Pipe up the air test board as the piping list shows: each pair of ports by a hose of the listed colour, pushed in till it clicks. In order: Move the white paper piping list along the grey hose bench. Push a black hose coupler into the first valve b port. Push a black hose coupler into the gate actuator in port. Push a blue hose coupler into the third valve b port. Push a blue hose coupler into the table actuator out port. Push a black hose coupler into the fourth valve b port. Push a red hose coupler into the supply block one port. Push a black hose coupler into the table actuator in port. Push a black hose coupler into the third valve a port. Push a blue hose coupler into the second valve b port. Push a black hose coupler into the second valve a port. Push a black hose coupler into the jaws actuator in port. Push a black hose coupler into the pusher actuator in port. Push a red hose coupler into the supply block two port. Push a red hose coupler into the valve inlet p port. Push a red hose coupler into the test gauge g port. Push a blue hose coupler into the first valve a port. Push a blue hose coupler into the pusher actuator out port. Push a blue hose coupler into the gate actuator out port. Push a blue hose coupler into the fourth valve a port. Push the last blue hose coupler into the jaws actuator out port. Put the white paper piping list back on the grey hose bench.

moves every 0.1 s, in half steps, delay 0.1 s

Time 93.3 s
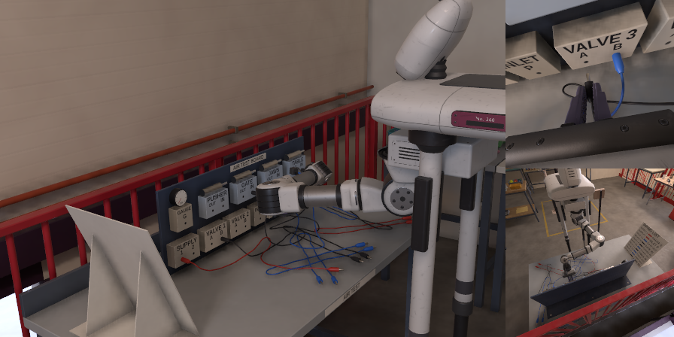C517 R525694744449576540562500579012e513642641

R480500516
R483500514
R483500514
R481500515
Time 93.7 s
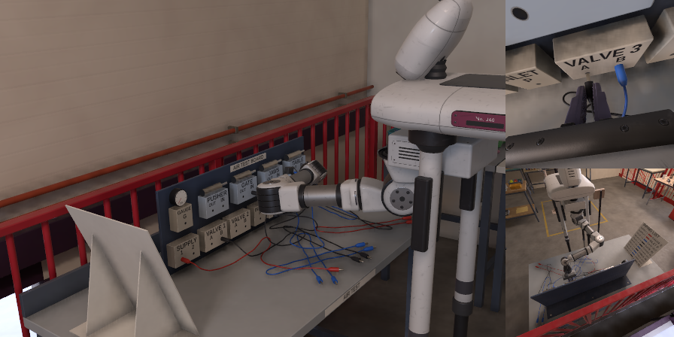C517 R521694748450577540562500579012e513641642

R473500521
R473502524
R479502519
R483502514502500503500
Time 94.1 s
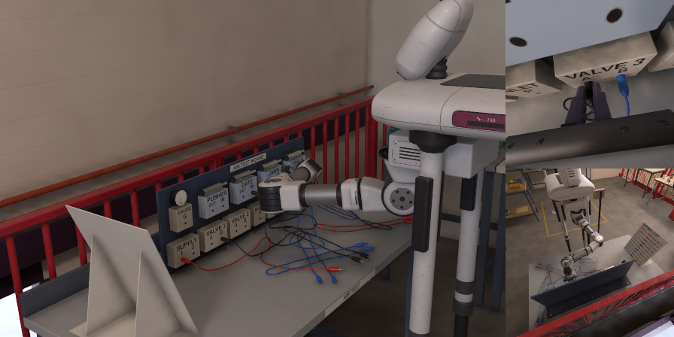C517 R519694750450578538561500579012e514641644

R483502514
hold
R484502512
R491502507
R498500501502500503516
R500500503502500503500
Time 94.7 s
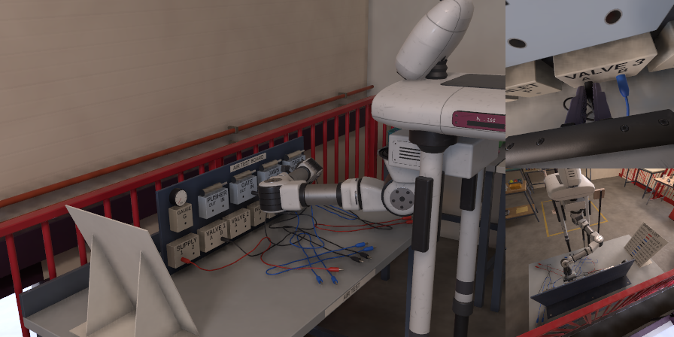C517 R519694750450578538561500579012e514641644

R500500503
hold
hold
hold
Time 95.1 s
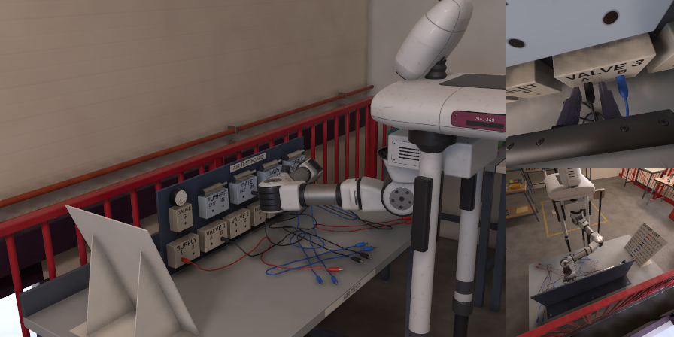C517 R519694750449577539561500579028e514641644

hold
hold
R512480490500508500500
R525458480500516500500e486472473
R538446467500534500500e478462451
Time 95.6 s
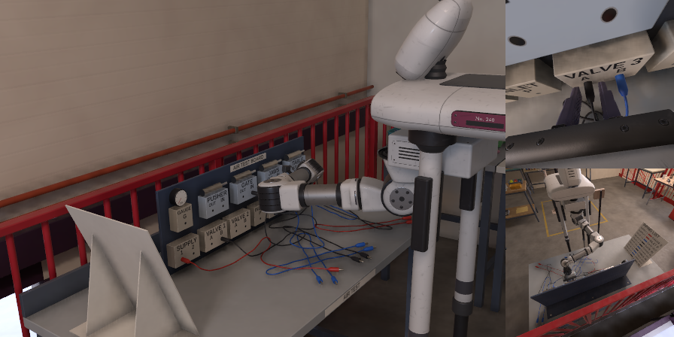C517 R520693750450577540563501578028e514640643

R549448458500552500500
R555462451500562500500
R559476445499566498500
R560488444499568498500
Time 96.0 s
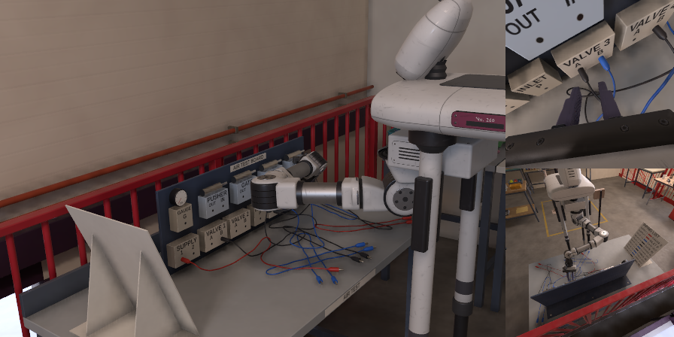C517 R530682741466576555586501552028e509634628

R563498444500568497500
R563508444500570497500
R560516444500570500500e499486429
R559520445500570500500
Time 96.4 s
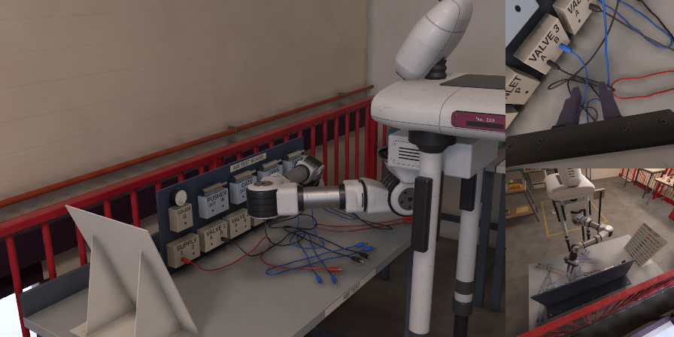C517 R543681729498577564600500503028e507632609

R559522445499570498500
R559522445500570497500
R560522444500570497500e503532475
R564524439499570498500e503548485
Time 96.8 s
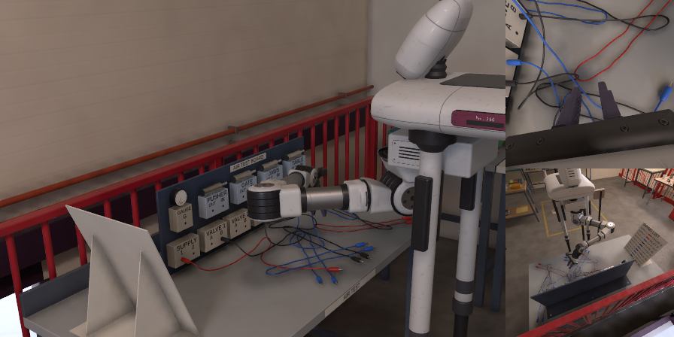C517 R556686717529577557589501454028e507630599

R566524435499568498500
R567524434499564498500
R566524435500560500500
R556520445500544500500
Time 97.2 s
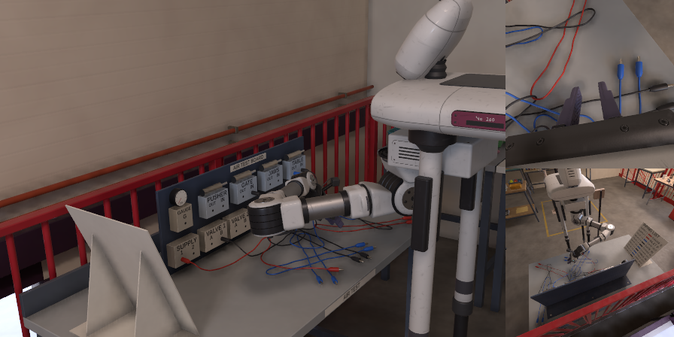C517 R570691703553577536556500417028e508639597

R539516459499526498500
R520510477
hold
hold
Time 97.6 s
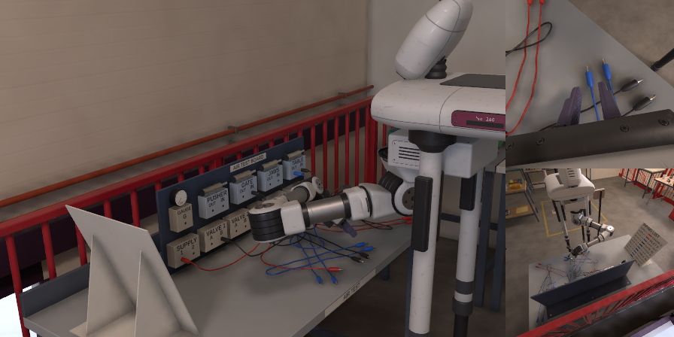C517 R579694694560577523536500407028e508643597

hold
hold
R517520509
R534542517500498500500
R535548518
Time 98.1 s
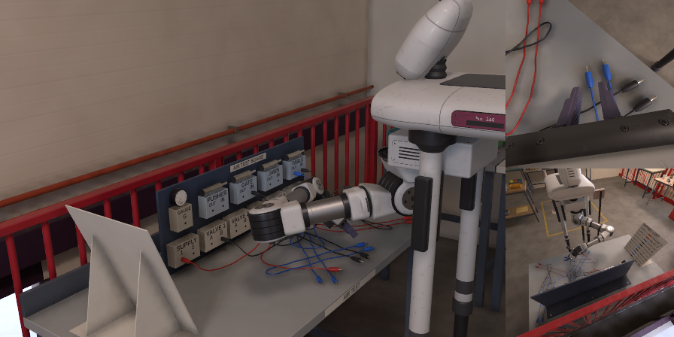C517 R580696694560576523536500407028e508643598

R525542516
R517532509501498502500
R511522504501498502472
R506510501
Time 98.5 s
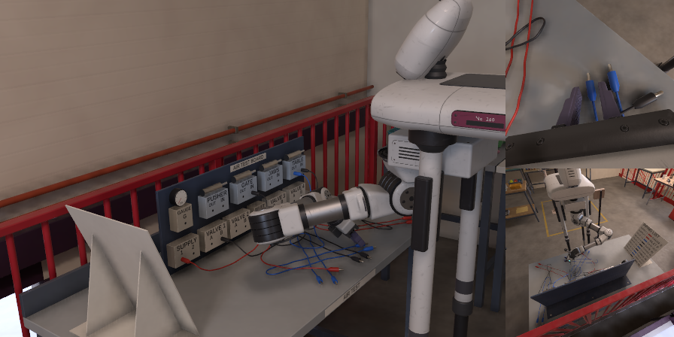C517 R586705698560577524537500407028e508647605

hold
R500500500
hold
hold
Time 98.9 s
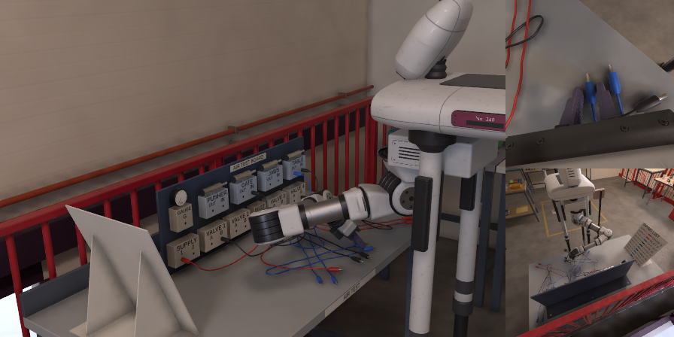C517 R587706698559577524538500407015e509648605

hold
hold
R495476504500496500500
R486450508500490500500
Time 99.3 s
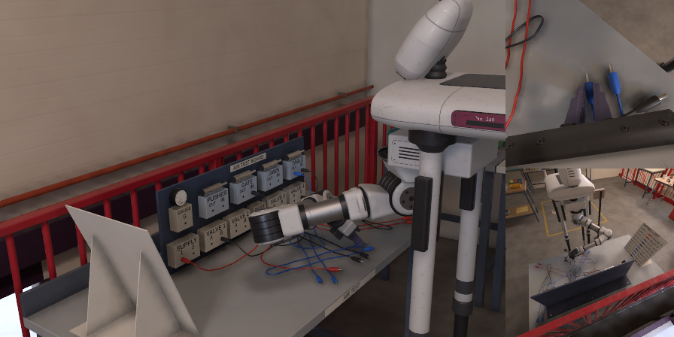C517 R587706698559577525538500407012e509648605

R466436515498472501500
R444436519498454501500
R430444518498444501500
R420456515497440502500
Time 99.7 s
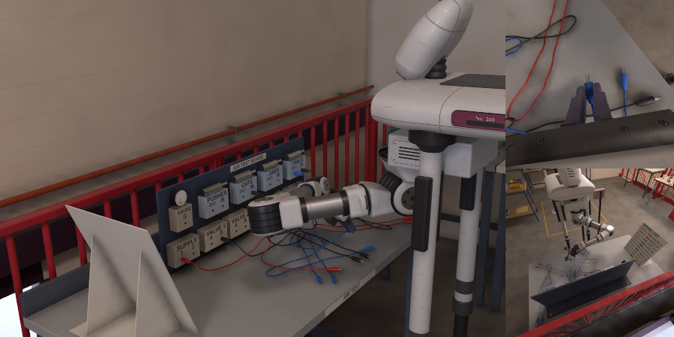C517 R577692701550578538560500420012e508639600

R415466512497436502500
R414476507497434502500e508466455
R413480503497434502500
R410482500497434502500
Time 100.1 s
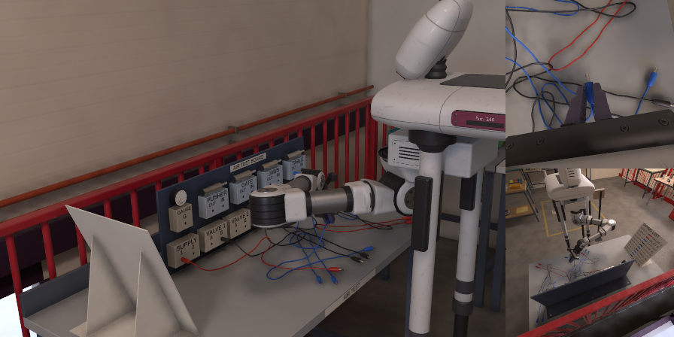C517 R559686703526579555590500457012e509629589

R411486497498434501500
R411492494500434500500
R411496494503434500500
R412500496504432502500
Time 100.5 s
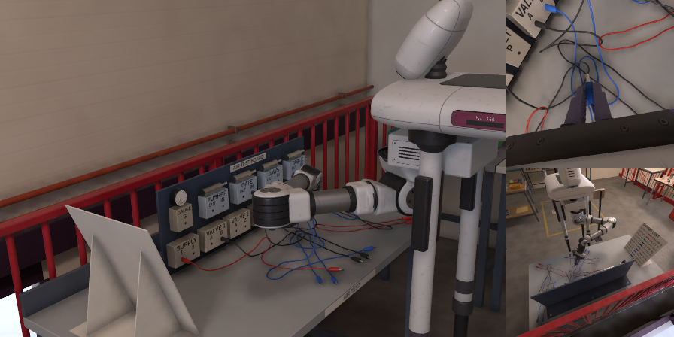C517 R540683702497580560600500505012e510627583

R412506499504434502500
R407514502504436502500
R408526510502436503500
R414536517502438503500
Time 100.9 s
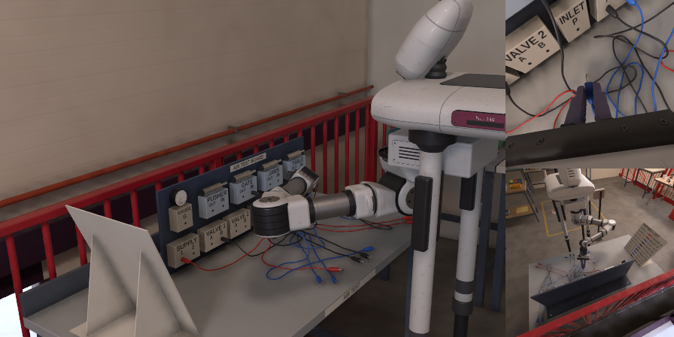C517 R519685702468578554586500552012e510633584

R423540526502448503500
R431538532501460502500
R447528530498478501500e495514548
R465516523498492501500e497500531
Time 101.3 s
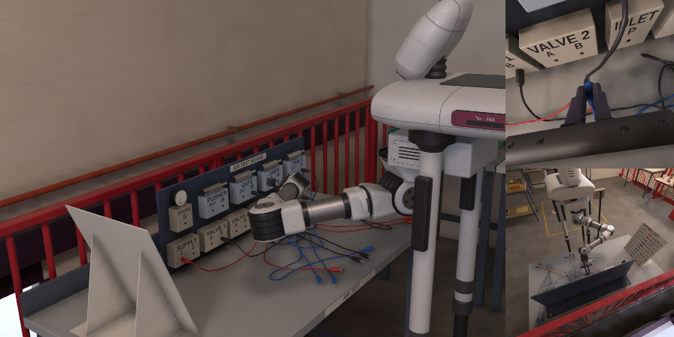C517 R503692708450577540563500578012e508642596

R484506512
R497502505
hold
hold
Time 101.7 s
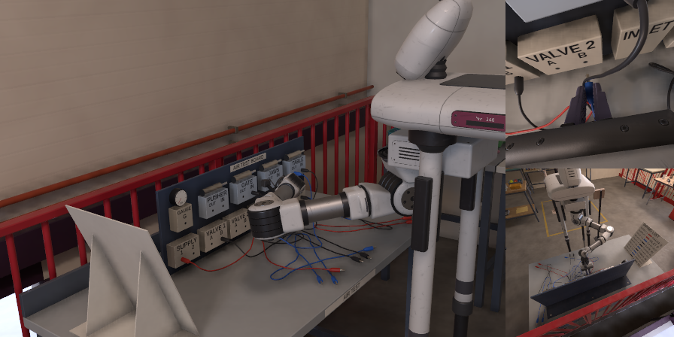C517 R500694711449577539561500579012e508642600

R490502510
R481502518
R478502517
R480502516
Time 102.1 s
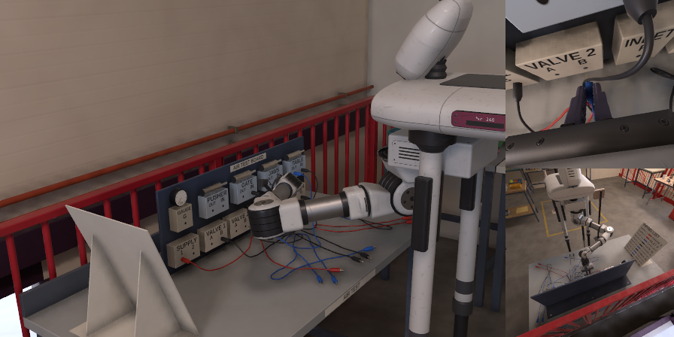C517 R497694713449577539561500579012e508642602

R480502516
R478502517
R475502520
R473502521
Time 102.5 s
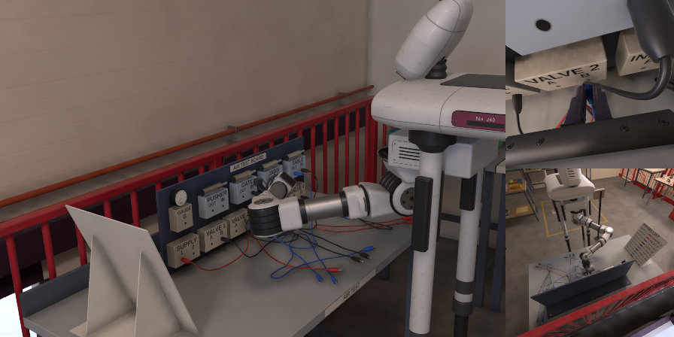C517 R493694716449577539561501579012e508642604

R477502519
hold
hold
hold
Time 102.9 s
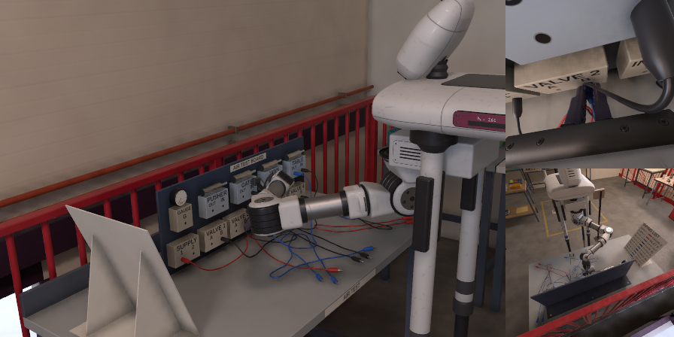C517 R493694717450578538561501579012e507642606

R489500509
R497500502505502503516
R498498501
hold
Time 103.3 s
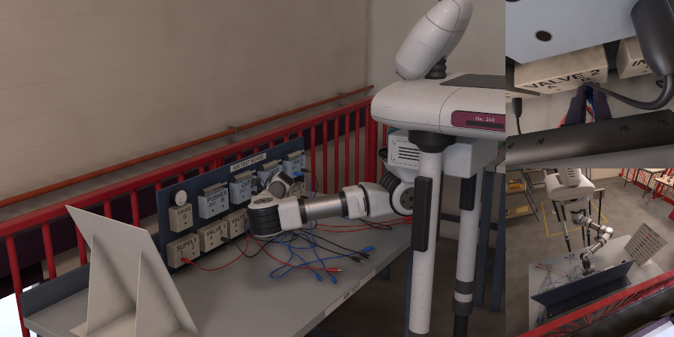C517 R493694717450577539562500579012e507642605

hold
hold
hold
R506480495500506500500
R517458486500516500500
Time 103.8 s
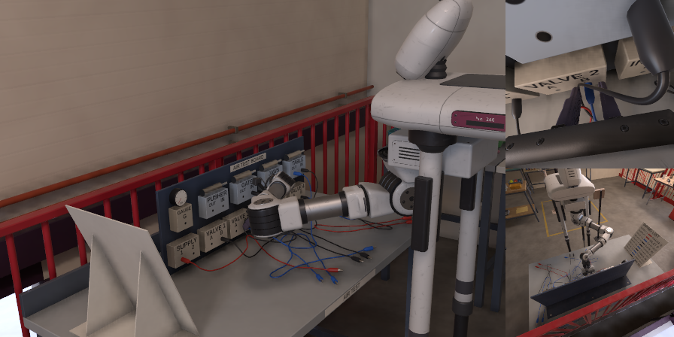C517 R493694717450577540562500578028e508642605

R531444481500536500500
R541440478500554500500e506452424
R548442477500566500500
R551448474500570500500
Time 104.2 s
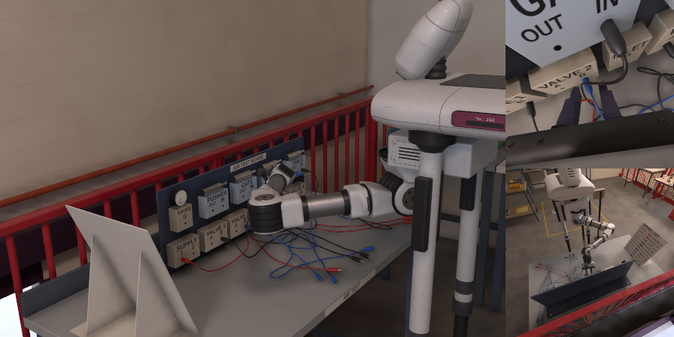C517 R499683713461577551579500561028e508635594

R554454475500570500500
R556462473502570499500
R559472471500572497500
R562482468499572498500
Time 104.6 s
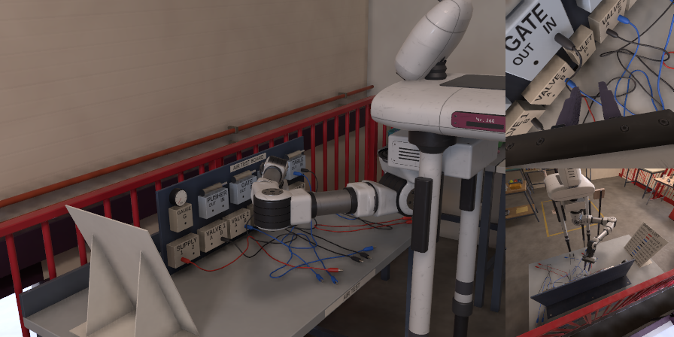C517 R510673707491577564599501513028e512627580

R563492467500572500500
R565500466502572499500
R564508464499572498500
R562514466499572498500
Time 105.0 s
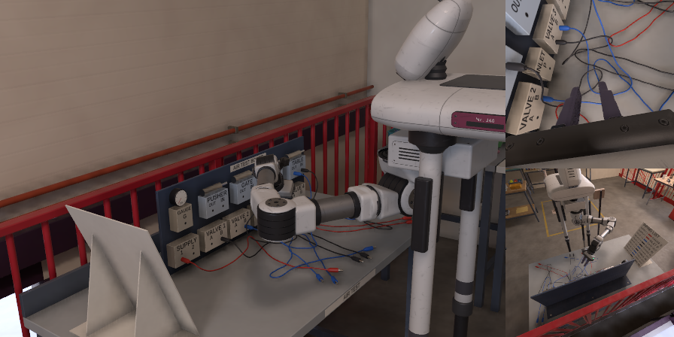C517 R524671700524577560592501461028e513633575

R559518465499572498500
R559520465499572498500
R557524465499572498500
R555528466499572498500
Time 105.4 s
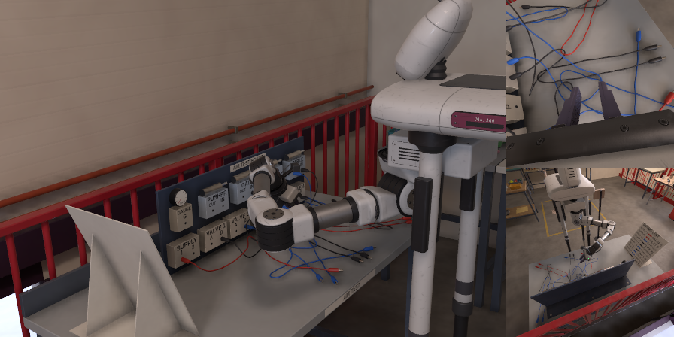C517 R536674693551577539560501420028e512641581

R555530469500570500500
R554530472498570501500
R552530479498570501500
R554530485500570500500
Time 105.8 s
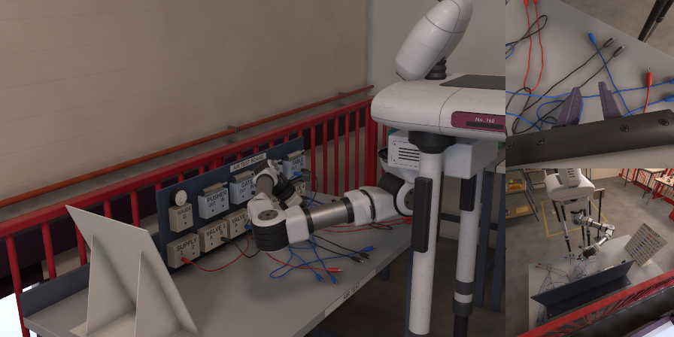C517 R548680686564577507511501401028e510645592

R559530481499570498500
R561528477498568501500
R560528475498566501500e497486574
R558528477500560500500e498474568
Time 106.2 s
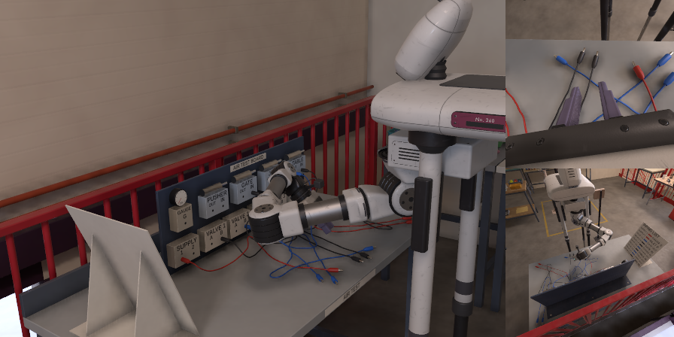C517 R561687682559577474459500409028e508647609

R549530478500542500500e502486550
R537528483500526500500
R520516489500512500500
R507504497
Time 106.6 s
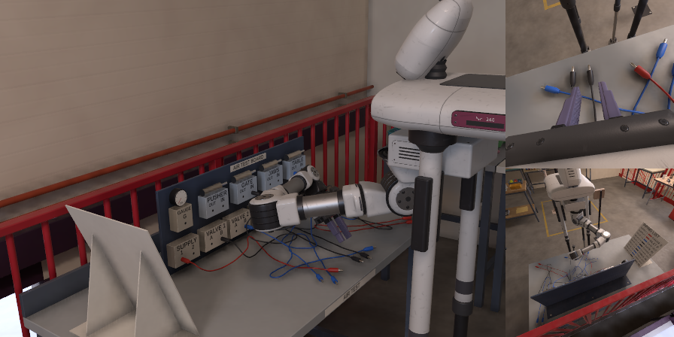C517 R572693677547577456431500428028e508645620

hold
hold
R513524487500502500500
R525546477500504500500
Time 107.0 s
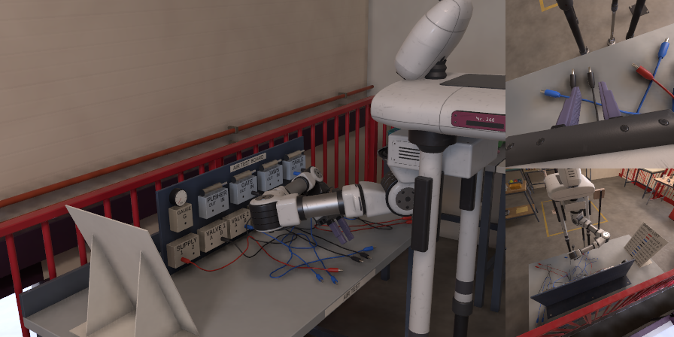C517 R572693677546577455430500428028e509645621

R525548477
R521542481500502500500
R514532486
R508522491500500500472
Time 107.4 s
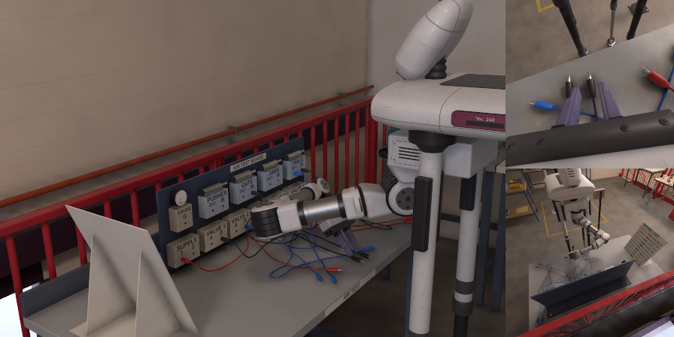C517 R578703672545577454428500430028e510650619

R503512495
hold
hold
hold
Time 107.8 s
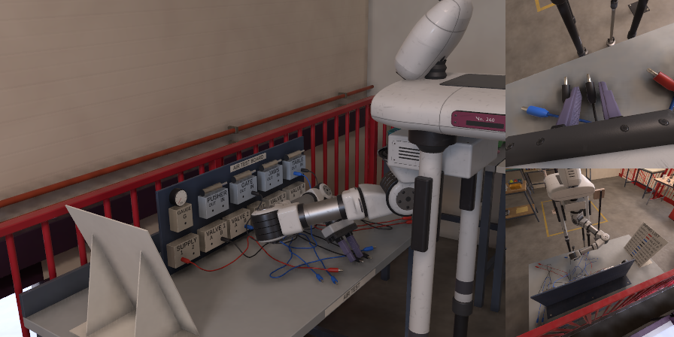C517 R579706671545577454428500430028e510652619

hold
hold
hold
hold
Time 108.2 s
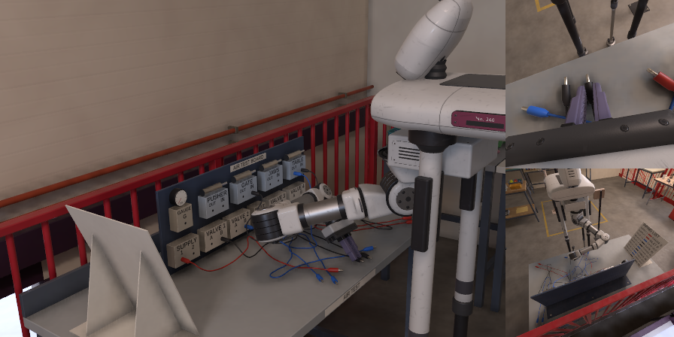C517 R579706671545577454428500430012e510652619

hold
R497476502500494500500
R489452506500484500500
R475442510500464500500
R462444513500444500500
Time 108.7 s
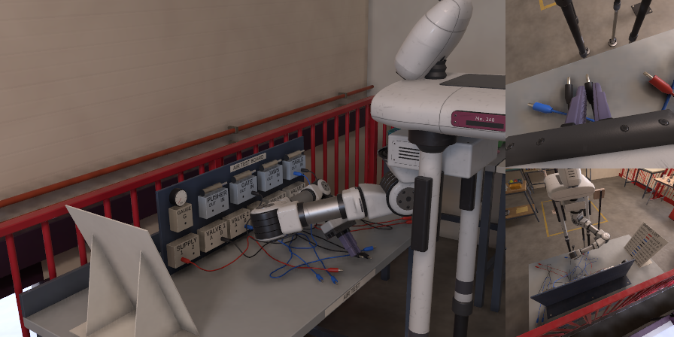C517 R578701671547577457432500426012e509650617

R451454516500432500500
R448466518500428500500
R444476519500426500500
R439482520501428502500
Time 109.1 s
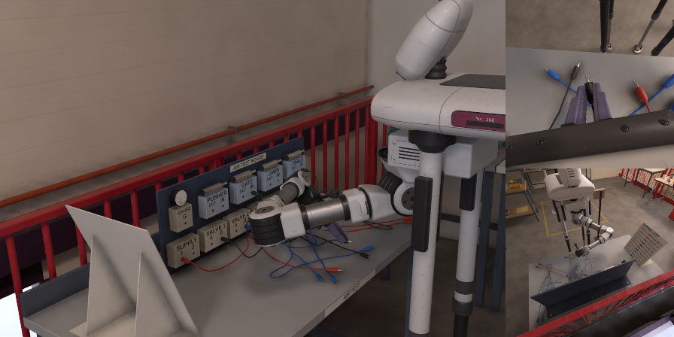C517 R568691675562577483474500403012e509646597

R439486520501428502500
R441488519500426500500
R440488517500426500500
R438490519500428500500
